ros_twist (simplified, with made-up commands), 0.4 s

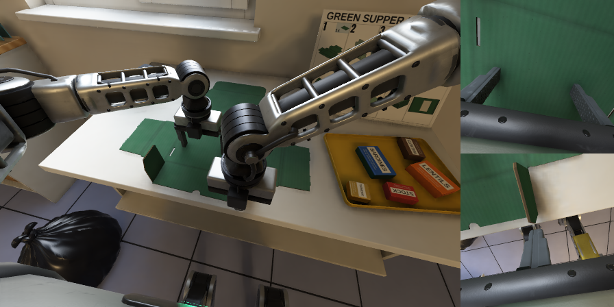R 286 22 48, 0 0 -100, -7 -100 0, 0. L 462 152 15, 1 0 -100, -8 -100 0, 110. Base. Camera 113 13 427, 63 11 -77, 17 -99 0

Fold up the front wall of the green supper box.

right_twist: {linear: {x: 0.056, y: -0.018, z: 0.035}, angular: {x: 0.00, y: -0.01, z: 0.00}}
right_gripper: {position: 0.000}
left_twist: {linear: {x: 0.000, y: 0.000, z: 0.000}, angular: {x: 0.00, y: 0.00, z: 0.00}}
left_gripper: {position: 0.110}
cmd_vel: {linear: {x: 0.000, y: 0.000}, angular: {z: 0.000}}
